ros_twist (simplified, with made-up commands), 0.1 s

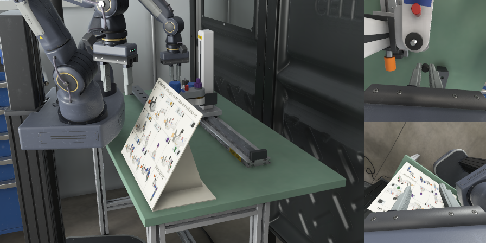R 209 -401 332, 0 0 -100, -84 54 0, 60. L 372 255 175, 0 0 -100, -95 -30 0, 15. Base. Camera 346 -1575 664, 3 94 -34, 100 -3 -2

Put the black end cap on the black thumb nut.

right_twist: {linear: {x: -0.004, y: -0.002, z: 0.000}, angular: {x: 0.00, y: 0.00, z: 0.00}}
right_gripper: {position: 0.060}
left_twist: {linear: {x: 0.038, y: -0.100, z: 0.189}, angular: {x: 0.00, y: 0.00, z: 0.00}}
left_gripper: {position: 0.007}
cmd_vel: {linear: {x: 0.000, y: 0.000}, angular: {z: 0.00}}
